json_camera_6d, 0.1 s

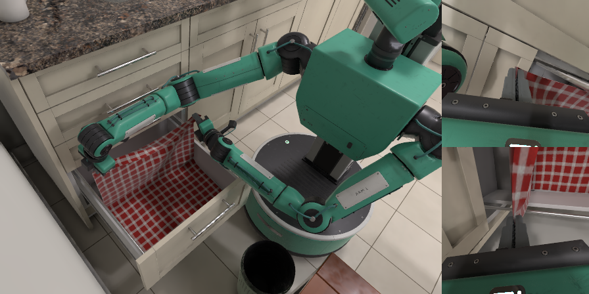R -411 74 991, -33 45 83, 74 67 -7, 2. L -99 -118 1177, -50 -62 60, 19 60 78, 2. Camera 1353, 11 -64 -76
{"right": {"position": [-0.411, 0.074, 0.991], "rotation": [0.592, -0.588, 0.551, 0.737, 0.672, -0.075], "gripper": 0.002}, "left": {"position": [-0.099, -0.118, 1.177], "rotation": [0.845, -0.503, 0.184, 0.189, 0.601, 0.776], "gripper": 0.002}}

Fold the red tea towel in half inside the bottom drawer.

{"right": {"position": [-0.413, 0.085, 1.004], "rotation": [0.592, -0.587, 0.551, 0.736, 0.673, -0.074], "gripper": 0.000}, "left": {"position": [-0.101, -0.107, 1.191], "rotation": [0.845, -0.503, 0.183, 0.191, 0.601, 0.776], "gripper": 0.000}}
